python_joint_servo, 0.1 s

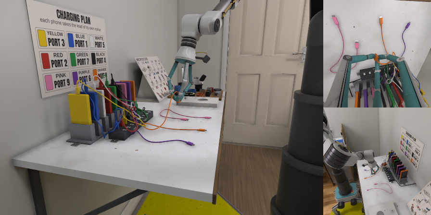R joints 75 69 -123 127 47 -43 17, 407 -237 110, 15 23 -96, 52 81 28, 1, tips 0 -13 198, 3 3 198, -3 3 198. Torso joints 515. Base. Camera 214 562 286, 30 -92 -25, -95 -30 -2
arm.servo_j([1.314, 1.209, -2.147, 2.218, 0.826, -0.747, 0.292])
arm.gripper.move(0.001)
arm.move_thumb(0.000, -0.013, 0.198)
arm.move_index(0.003, 0.003, 0.198)
arm.move_middle(-0.003, 0.003, 0.198)
torso.move(0.515)
base.move(0.000, 0.000, 0.000)

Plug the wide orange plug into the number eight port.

arm.servo_j([1.429, 1.134, -2.155, 2.070, 1.164, -0.731, -0.128])
arm.gripper.move(0.044)
arm.move_thumb(0.000, 0.015, 0.186)
arm.move_index(-0.032, -0.018, 0.176)
arm.move_middle(0.031, -0.017, 0.177)
